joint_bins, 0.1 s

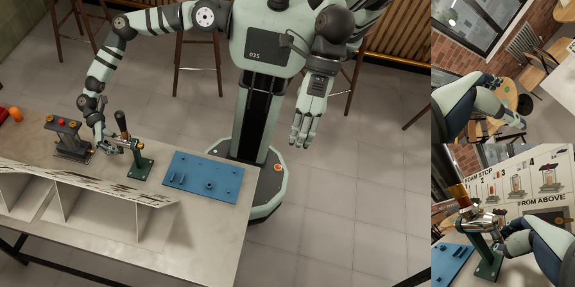R joints 27 77 118 69 -3 -54 -42, 462 -410 104, 5 91 -41, 100 -6 -1, 13, tips 13 26 104, 20 52 106, 6 51 105, -8 36 47. L joints 156 5 45 64 64 -44 -33, 551 113 552, 0 0 -100, -100 0 0, 81, tips 13 10 103, 18 -89 104, 3 -89 105, -11 -90 102. Torso joints 833. Base. Camera 1042 43 1126, -56 -12 -82, -27 96 4

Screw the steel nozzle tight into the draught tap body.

126 128 129 129 126 129 129 0 128 126 129 128 129 129 128 129 128 128 128 128 128 128 128 128 128 128 128 255 128 128 128 128 128 128 128 128 128 128 128 128 128 128 128 128
